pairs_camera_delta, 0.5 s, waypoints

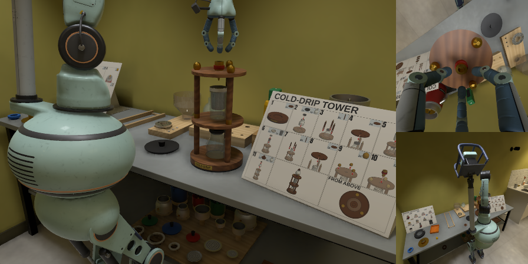R 69 -270 980, -2 94 35, 5 -35 94, 45, tips 0 -31 146, 26 15 147, -26 15 147. Base. Camera 473, 0 -94 -34

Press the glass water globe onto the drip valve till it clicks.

position x=+0 y=-11 z=+28 rotation rx=+0.0 ry=+1.8 rz=+0.6 grip=-1 thumb thumb_x=+0 thumb_y=-1 thumb_z=+0 index index_x=+0 index_y=+0 index_z=+0 middle middle_x=+0 middle_y=+0 middle_z=+0 | base forward=+0 left=+0 turn_left=+0.0
